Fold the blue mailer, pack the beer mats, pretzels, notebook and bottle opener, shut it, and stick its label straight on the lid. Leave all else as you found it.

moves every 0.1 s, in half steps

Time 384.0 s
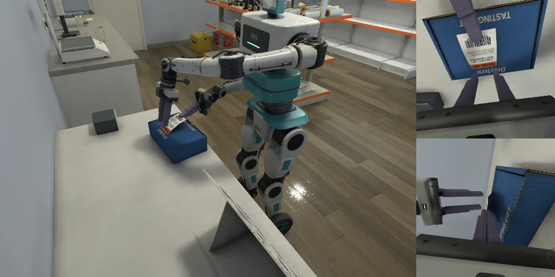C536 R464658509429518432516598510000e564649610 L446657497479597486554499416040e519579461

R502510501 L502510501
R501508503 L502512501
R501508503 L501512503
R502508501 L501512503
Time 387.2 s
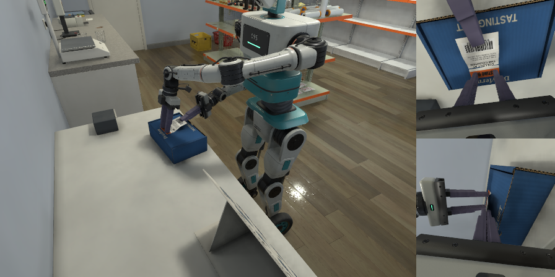C536 R465662510429518432516598510000e564649611 L447667498479597486554499416040e519585463

hold
hold
hold
hold
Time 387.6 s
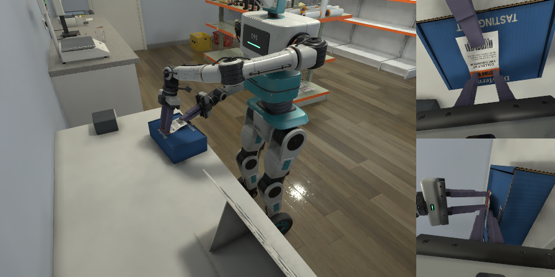C536 R465662510429518432516598510008e564649611 L447667498479597486554499416039e519585463

R499500502
R503500503
R505500509
R507498514
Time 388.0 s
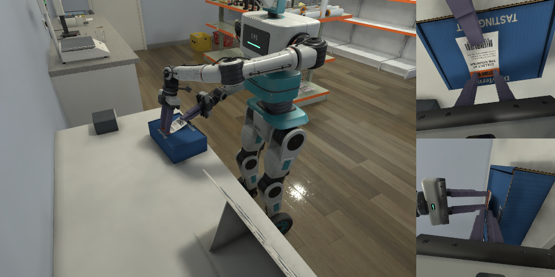C536 R466662510429518432516598510008e565648612 L447667498479597486554500416039e519585463

R509496515
R511498516
R510498517
R510498517
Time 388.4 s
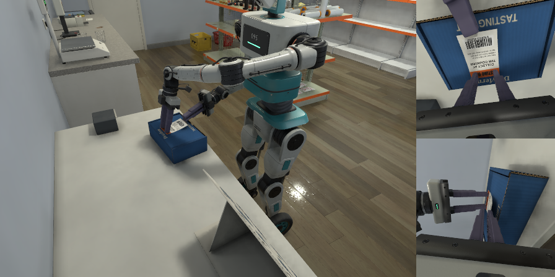C536 R468661514429518432516598510008e567647615 L447667498479597486554500416039e519585463

R511498516
R508498512
R503500508
R501500503
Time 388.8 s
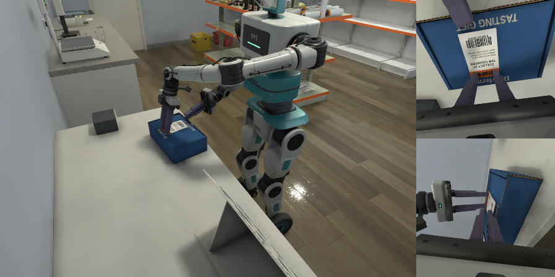C536 R470661517429518432516598510008e569645618 L447667498479597486554500416039e519585463

hold
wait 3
R498502499
R496502498
hold
